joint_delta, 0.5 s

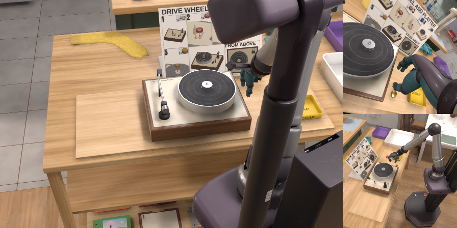R joints 49 27 15 117 11 0 -22, 460 -259 155, 0 0 -100, 89 -46 0, 41, tips 15 19 124, 24 75 125, 6 74 125, -10 40 65, -21 39 59. Torso joints 712. Base. Camera -392 533 1112, 63 -36 -69, -50 -87 0

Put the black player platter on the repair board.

R136510268405522580635501t500500500i500501500m500500500r500500501l500500500 B500500500
